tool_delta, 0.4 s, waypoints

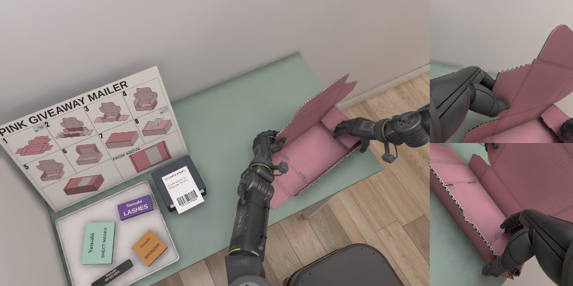R 399 910 414, 1 100 -1, -81 1 59, 72, tips 12 -3 104, 17 81 105, 4 82 106, -11 89 102, -23 82 89. L 183 846 402, 75 44 49, 51 9 -86, 0, tips 13 -32 104, 17 -43 105, 4 -42 105, -11 -38 101, -24 -40 92. Base. Camera 1738, 0 91 41, 100 0 0

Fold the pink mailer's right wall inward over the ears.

R495509500500500500501t500500500i500500500m500501500r501500500l500500500 L498501501500500500500t499474487i499517491m500504498r502504498l500500500 B500500500
